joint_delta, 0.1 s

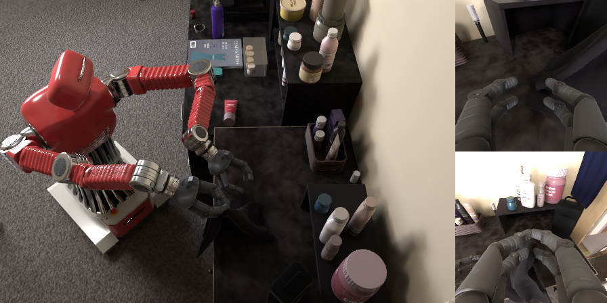R joints 132 -9 -52 18 -110 55 -98, 882 64 272, 75 50 -44, 56 -83 0, 0, tips 18 -4 146, 18 6 147, -18 8 146, -18 -9 145. L joints 130 40 -97 94 -129 69 -19, 807 237 83, 83 14 -54, 16 -99 0, 45, tips 19 31 147, 18 -31 147, -18 -31 147, -18 31 146. Torso joints 131. Camera 1248 -284 1300, -39 40 -83, 72 70 0

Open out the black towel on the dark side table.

R499501499503499500502500t500524485i500463474m500468479r500531482 L487481497492488507522501t500500500i500500500m500500500r500500500
